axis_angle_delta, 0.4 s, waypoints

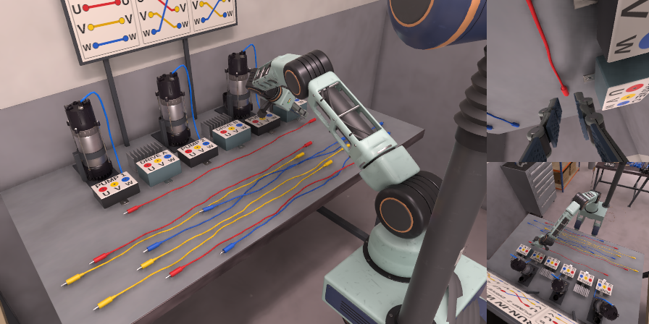R 656 -355 63, 1 -75 -66, 100 1 0, 24. Base. Camera -204 596 715, 65 -51 -56, -63 -77 -4

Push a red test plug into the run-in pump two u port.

position: -0.1 -1.2 -0.5; rotation: 0.14 -0.97 0.18 0.2
base: 0.0 0.0 0.0
